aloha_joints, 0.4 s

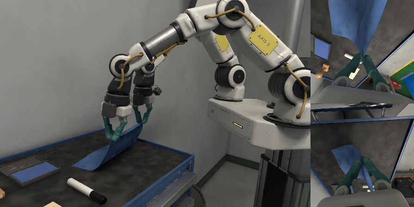R joints -13 31 8 101 -6 48 -34, 463 -35 122, 0 0 -100, -85 53 0, 2. L joints -13 42 -10 83 9 50 58, 563 127 122, 10 -1 -99, -84 53 -9, 2. Torso joints 796. Camera 562 727 334, -18 -96 -19, -98 18 5
[-0.225, 0.733, -0.176, 1.445, 0.157, 0.869, 1.016, 0.02, -0.224, 0.543, 0.147, 1.761, -0.103, 0.844, -0.589, 0.02, 0.796]

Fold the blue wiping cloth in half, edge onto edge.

[-0.226, 0.732, -0.176, 1.447, 0.157, 0.868, 1.016, 0.04, -0.224, 0.543, 0.147, 1.761, -0.103, 0.844, -0.589, 0.03, 0.796]
